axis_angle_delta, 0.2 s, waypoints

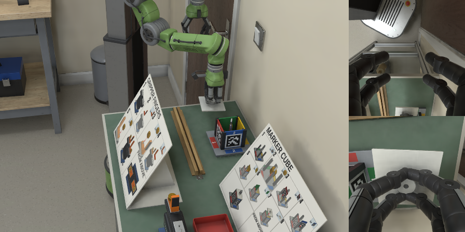R 382 -316 909, 0 0 -100, -46 89 0, 0, tips 20 -2 144, 18 5 144, -18 2 145, -18 -5 145. L 227 -36 1041, 0 0 -100, 88 47 0, 49, tips 18 33 146, 18 -33 146, -18 -33 146, -18 33 146. Base. Camera 697 -1882 2025, -23 76 -60, 95 30 2

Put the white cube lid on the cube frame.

right position: 1.0 -0.9 2.1; rotation: 0.17 -0.30 0.94 0.3; thumb: -0.2 1.6 -1.0; index: 0.0 -2.4 -1.5; middle: 0.0 -2.6 -1.6; ring: 0.0 2.9 -1.8
left position: 0.0 0.0 0.0; gripper: 4.9; thumb: 0.0 0.0 0.0; index: 0.0 0.0 0.0; middle: 0.0 0.0 0.0; ring: 0.0 0.0 0.0
